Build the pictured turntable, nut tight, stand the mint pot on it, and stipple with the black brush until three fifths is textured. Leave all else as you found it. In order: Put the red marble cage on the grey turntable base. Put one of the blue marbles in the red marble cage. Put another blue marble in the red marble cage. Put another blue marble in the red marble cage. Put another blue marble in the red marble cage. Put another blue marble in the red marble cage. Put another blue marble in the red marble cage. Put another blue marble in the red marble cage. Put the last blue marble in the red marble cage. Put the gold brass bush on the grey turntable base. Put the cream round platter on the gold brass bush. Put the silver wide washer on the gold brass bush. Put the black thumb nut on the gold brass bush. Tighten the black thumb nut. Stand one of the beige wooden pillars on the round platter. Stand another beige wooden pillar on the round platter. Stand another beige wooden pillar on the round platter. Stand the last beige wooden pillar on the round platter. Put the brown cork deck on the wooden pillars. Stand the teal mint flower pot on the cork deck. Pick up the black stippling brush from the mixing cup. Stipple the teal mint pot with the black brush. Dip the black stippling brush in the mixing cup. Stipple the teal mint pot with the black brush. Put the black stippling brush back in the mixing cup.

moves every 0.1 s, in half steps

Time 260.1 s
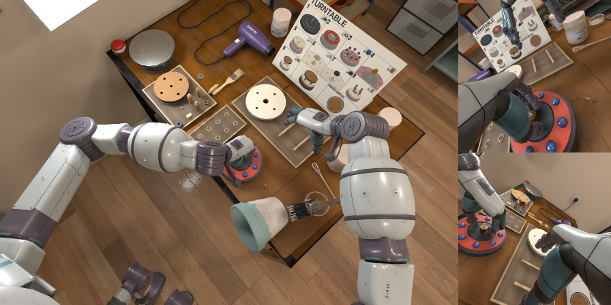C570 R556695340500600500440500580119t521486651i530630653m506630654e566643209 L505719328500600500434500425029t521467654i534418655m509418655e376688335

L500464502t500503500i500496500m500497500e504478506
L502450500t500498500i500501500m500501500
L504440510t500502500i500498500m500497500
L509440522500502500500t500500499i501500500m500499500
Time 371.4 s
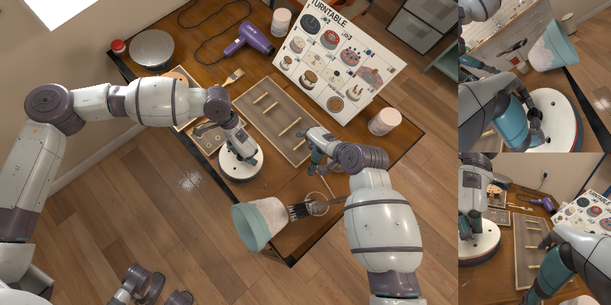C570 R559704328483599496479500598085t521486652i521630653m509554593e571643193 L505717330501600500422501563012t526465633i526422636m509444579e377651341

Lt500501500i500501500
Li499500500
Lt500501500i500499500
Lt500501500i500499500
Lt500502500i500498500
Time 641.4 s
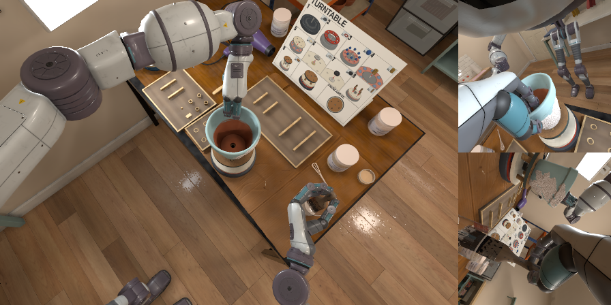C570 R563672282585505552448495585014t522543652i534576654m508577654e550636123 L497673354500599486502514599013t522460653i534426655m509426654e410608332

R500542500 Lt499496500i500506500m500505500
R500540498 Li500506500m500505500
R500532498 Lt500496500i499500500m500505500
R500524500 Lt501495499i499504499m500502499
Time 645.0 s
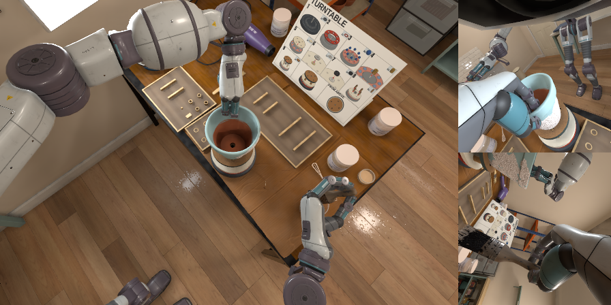C570 R566651281586517548457474586010t522545652i534575654m508575654e552629121 L495673354501599486488514598001t521454652i534432654m510432654e402608334

R514516494519508530500 L478500497500470498500
R512520494519508532500 L474498495500468498500
R510524494517508532500 L474500495500468498500
R510524494517508530500 L476498493500466498500
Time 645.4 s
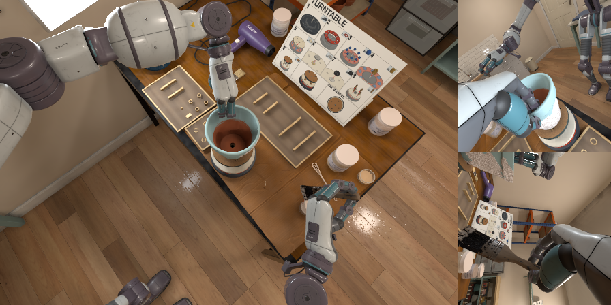C570 R568655280583530547470455584010t522545652i534575653m508575654e550634120 L490673353504599488467513593001t521454652i534432654m510432654e387608338

R508530494519508530500e486528496 L478498493498466498500
R506534494519508530500t502523492i498486496m500489496 L478500491498468500500t503474490m498513494
R504534496519508530500 L480500492500470500500
R502538496517508530500t503523491i498488496m500488495 L482502492500474500500i497513495
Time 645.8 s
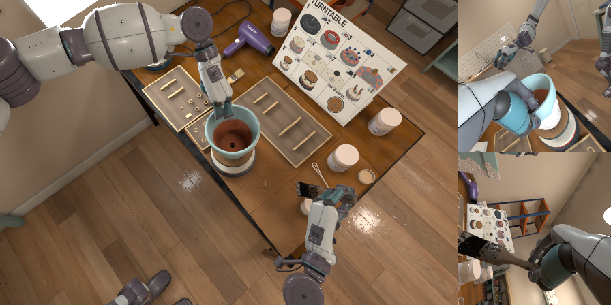C570 R569662279578542547485440578007t521546652i534573654m508575654e547640119 L486672351507599489447513584000t521452652i533434654m509433654e373607339

R500540496517508530500 L484500492500476498500t504474489
R496540498517508532500 L488500494500482498500
R492544500517508532500e482538504
R490546500517508530500 L498500500
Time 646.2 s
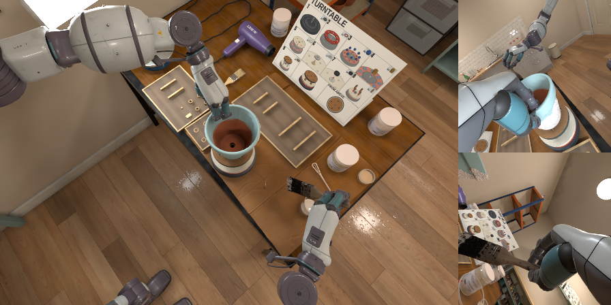C570 R568671278570553548504430571007t522547652i534573654m509575654e543648119 L485672350509599489439514578000t521452652i533433654m509433654e365607339

R488550500517508530500
R482552502519510530500e474544507
R478552503519510532500 Lt503478491m499512493
R474554503517508532500 Lt503477490m499513493
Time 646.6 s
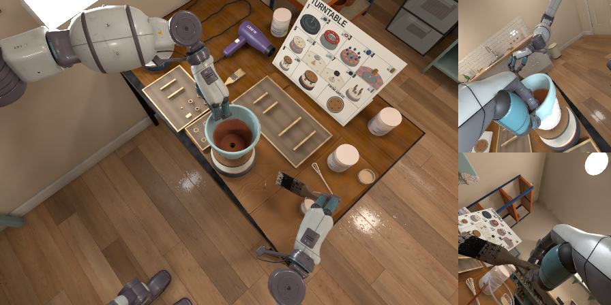C570 R564682279561561551524424561007t521547652i534573654m509575654e539656120 L485672350509599489439514578000t521452652i533433654m509433654e365607339

R474556505517508532500 Lt502482494i499511496m499510495
R470558507517508530500 Lt502484494i499510496
R466560509517508530500e464550513 Lm498509495
R462560511517508530500 Lt502482493m498510495
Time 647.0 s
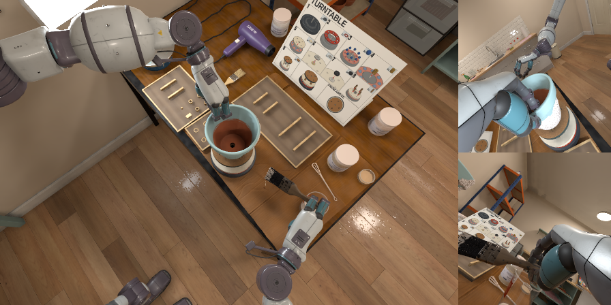C570 R557694280550566556543425550007t521547652i534573654m509575654e532666121 L485672350509599489439514578000t522452652i534434654m509433654e365607339

R460558513519508532500 Lm499510495
R456560515517508532500e456552517 Lt502480492i497511495m499511494
R454560517517508530500 Lt502477491i497512495m499512494
R457554523515508524500e461546523 Lt502475489i497514494m498513493
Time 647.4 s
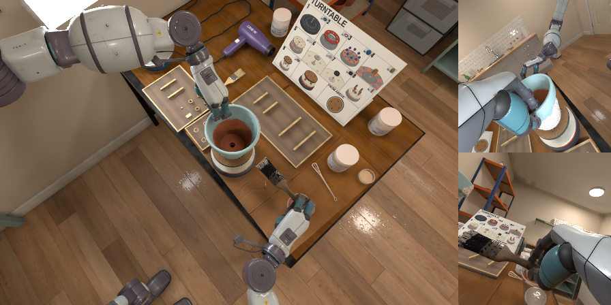C570 R547704284538568562561431539007t523548651i534575654m509574653e523676124 L485672350509599489439514578000t521452652i533434654m509433654e365607339

R461542527508506518500t503522491i497485495 Lt503474489
R471524529504502510500 Lm499513493
R477514527
R484506520 L502502502
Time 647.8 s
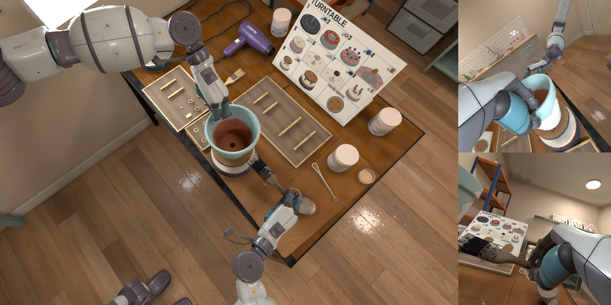C570 R540708289536568564565433536007t522549651i533576655m509576654e518682129 L485672350509599489439514578000t522452652i534434654m509433654e365607340

R488500514
R494498510
hold
hold
